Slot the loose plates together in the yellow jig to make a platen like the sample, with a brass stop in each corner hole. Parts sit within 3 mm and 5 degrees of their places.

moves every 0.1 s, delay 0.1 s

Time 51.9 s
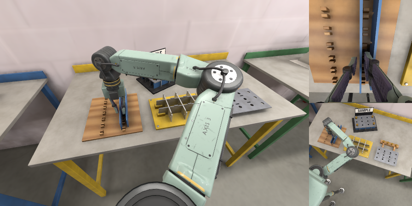C543 R457605353500600500598500521018e542547322

R500500500
R500499500500500501482
hold
R500500500
hold
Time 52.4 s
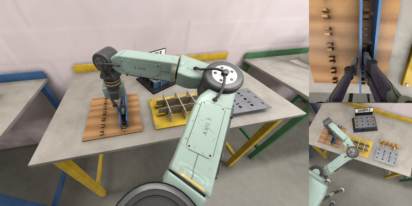C543 R457605353499600500598501521005e542547322

hold
hold
hold
hold
hold
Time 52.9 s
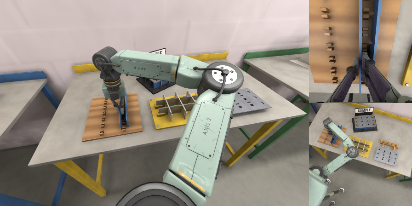C543 R457605353499600500598501521005e542547322

hold
R500488500
R500474500
R501458500501500500500
R503450500501499500500
R511460504501494500500
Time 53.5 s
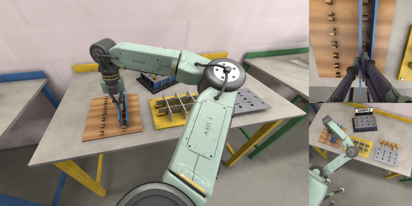C543 R457593353499600500598501521005e541541319

R520475508500488500500
R529490512500484500500
R533496513501482500500
R536499514501480499500
R536499514501480499500
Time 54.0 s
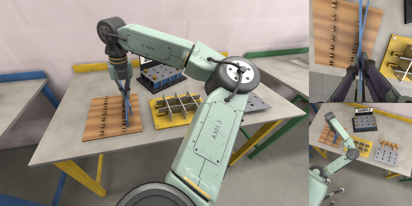C543 R470584358499600500589501545005e549544315

R535499514500480500500
R536499513500480500500
R536499513501480500500
R535499513501480500500e515500486
R535498514501480500500e514499486
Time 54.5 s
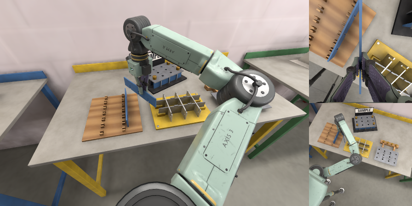C543 R488584365499600500568501574005e557549311

R536498514501480499500e512502489
R535499514501480500500e511503491
R535499514500480500500e510495487
R535498513500480500500e508495489
R535498513501480500500
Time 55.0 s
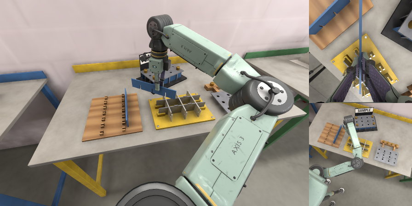C543 R507584372500600499537501593005e562548305

R535499514501480500500
R535499514501480500500e506501493
R536498513500480500500e504493491
R535498513500481500500e503495493
R533500513501480500500
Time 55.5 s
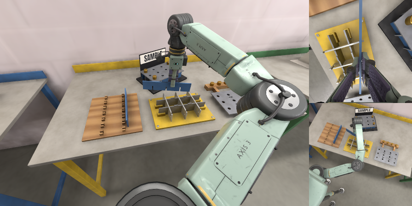C543 R525584379500600499502501600005e565548302

R529505512501481500500
R520511508501488500500
R510514504
R503511501500499500500
hold
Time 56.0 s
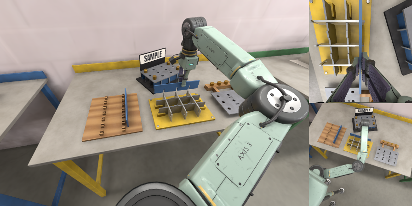C543 R536589384500600501480499598005e567552302

hold
hold
hold
R500500500499500501500
R500503500
R500506500
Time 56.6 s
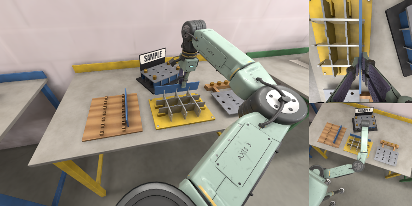C543 R536590384500600499480501598005e567552302

R500507499499500500500
R500508499
R499510500
R500511500
R500511500
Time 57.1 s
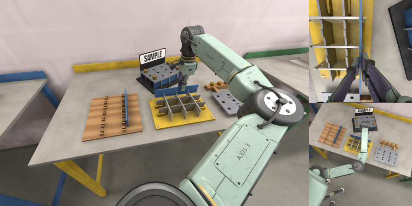C543 R536596384500600499480501598005e567555302

R500509499
R500508499
R500509500
R500511500
R499509500
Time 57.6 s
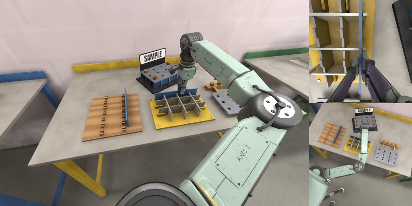C543 R536602384500600499480501598005e569558302

R499507500
R500504499
R500502499
hold
hold
R500501500500500500510
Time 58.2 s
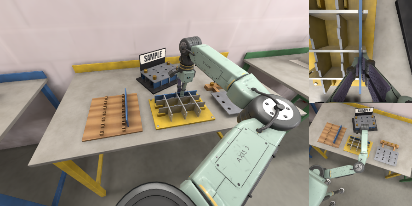C543 R536604384500600499480501598005e569559302

R500501500500500500509
hold
hold
hold
hold
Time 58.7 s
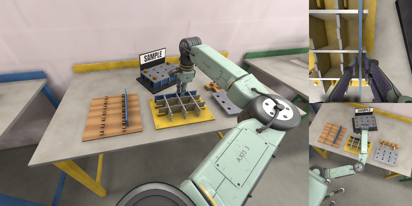C543 R536604384500600499480501598015e569559302

R500494500
R500482500
R495471498501497500503
R486466495501492500500
R472472490501483500500
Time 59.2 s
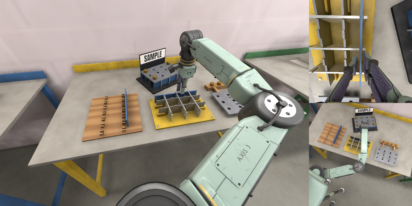C543 R533594383500600500475500597018e568554302

R457486485501474500500e494487502
R449498482500468500500e493487502
R446502480500466500500
R446502480499466500500
R445502480499466500500
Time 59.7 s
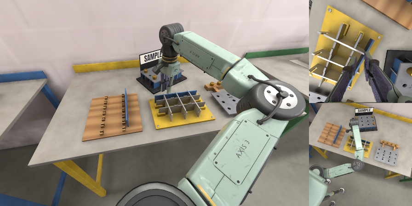C543 R508591374500600501429500570018e564550305

R446502481499466501500
R446502480500466501500
R445502480500466501500
R445502480500466500500
R448502482500468500500
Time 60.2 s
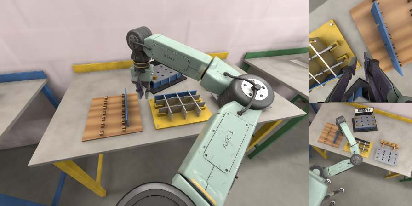C543 R480592364500600500402500517018e554552315

R453502483500471500500
R464501487499477501500
R476501491499485501500
R487500495500492501500
R495500498
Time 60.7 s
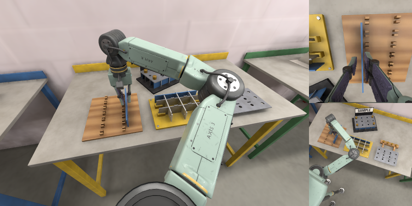C543 R464593358500600500402500482018e544553322

R499500500500499500500
hold
hold
R501509500
R501518500
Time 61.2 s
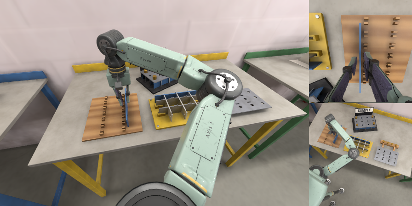C543 R464594358500600500402500481018e544553322

R501525500
R500523500
R500518500
R500512500
hold
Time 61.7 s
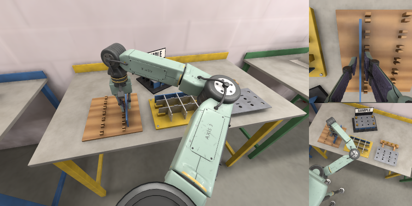C543 R464604358500600500402500481018e546558323

hold
R500500500
R500500500500500500482
hold
hold
hold
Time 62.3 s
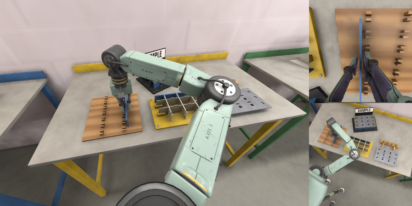C543 R464604358500600500402500481008e546558323

hold
hold
hold
hold
hold
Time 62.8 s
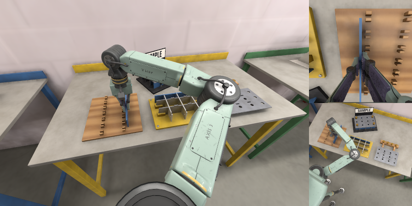C543 R464604358500600500402500481005e546558323

hold
R500488500
R500474500
R501457500
R503450499
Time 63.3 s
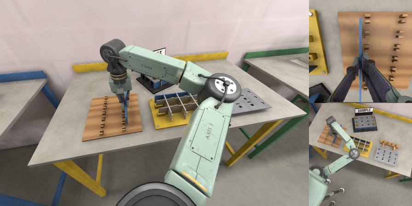C543 R464595357500600499402500481005e545554322

R509460499501506500500
R516477498500512500500
R524490497500517500500
R527495496500519500500
R529498495501521500500
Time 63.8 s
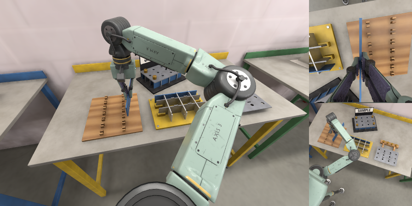C543 R473584356500600500400500502005e550548316

R529499495500521500500
R529499495500520500500
R528498495500519500500e519494479
R528498495500520499500
R529499496500520499500
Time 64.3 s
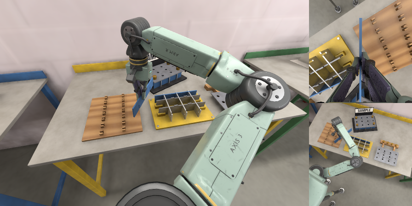C543 R488584354500600499408500538005e561546306

R529499496500520500500
R529499495501520500500
R529498495501520500500
R529498495500520499500
R529498496500520499500
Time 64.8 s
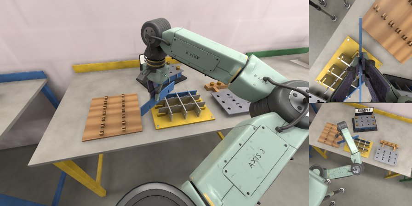C543 R503584351499600500427500569005e569545294

R528499496500520499500
R529499495500520500500
R529499495500520500500
R528498496500520500500
R528499496500520499500
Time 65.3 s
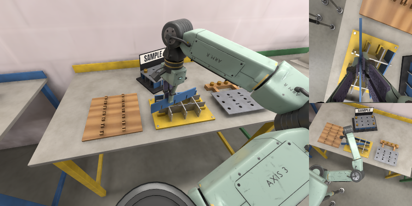C543 R517584349499600500456500590005e575544283

R527501496500520499500
R523504496500518499500
R516510497501512499500e506500485
R509514498e505503491
R504511499e503503496
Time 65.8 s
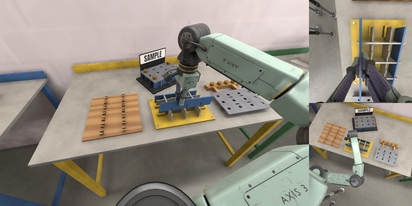C543 R527588348500600500480500598005e579545275

hold
R500498500500500500500
hold
hold
R500501500500500499500
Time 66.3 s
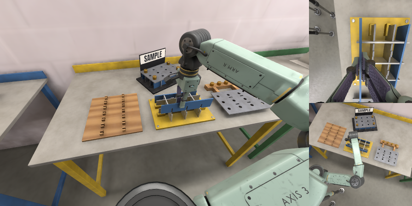C543 R528590347499600500480500598005e579545275

R500503500
R500505500
R500506500500501499500
R500509499
R500511499
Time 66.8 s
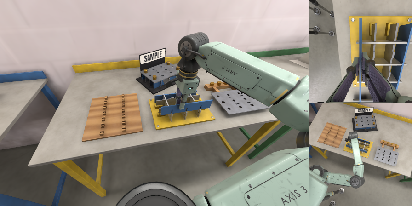C543 R528593347500600500481500598005e580546275

R500511500
R500510500
R500509500
R500508500
R500509500
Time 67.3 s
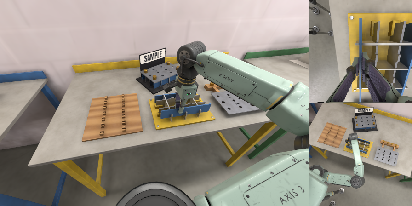C543 R528599347501600500481500598005e580549275

R500511499
R500510499
R500507500
R500504500
R500502500500500500500
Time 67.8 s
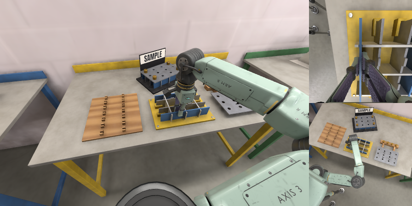C543 R528604347500600500481500598005e581551275

hold
hold
R500501500500500500510
R500501500500500500509
hold
hold
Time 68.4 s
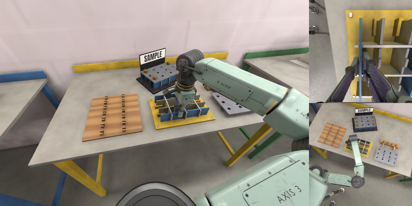C543 R528604348500600500480500598015e581552275

hold
hold
R500496500
R500488500
R500479500
R500472500
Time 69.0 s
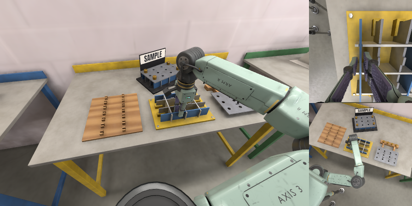C543 R528600348500600500480500598015e581550275

R500472500
R499475500
R500482500
hold
hold
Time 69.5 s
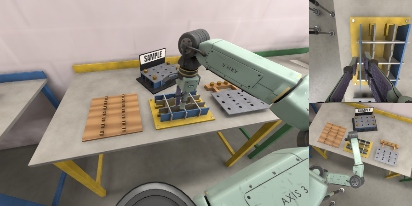C543 R528589348500600500480500598015e579545275

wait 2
B500499500
B499497500
B498493500
B497488500
B497484500
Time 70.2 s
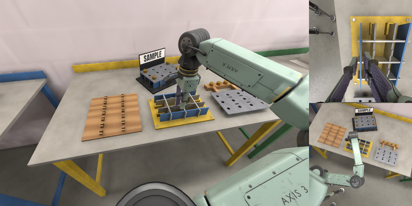C543 R528589348500600500480500598015e580545275

B496481500
B495477500
B494473500
B493470500
R500500500 B492467500
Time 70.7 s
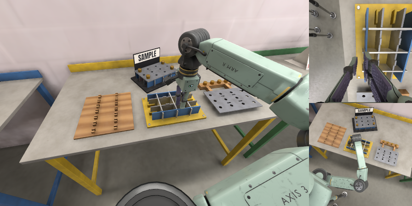C543 R528589348500600500480500598015e581545275

B491464500
B491462499
B491459499
B491458500
B490456500
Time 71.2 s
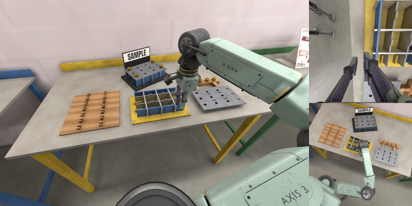C543 R528589347500600500480500598015e581545275

B489454500
B489453500
B489452500
B489453500
B489453500
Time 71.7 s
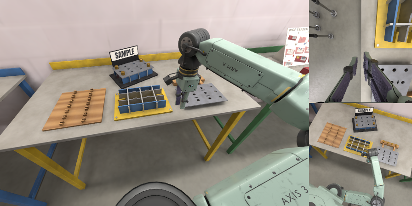C543 R528589347500600500480500598015e581545274

B490453500
B490454500
B490455499
B490456500
B490458500
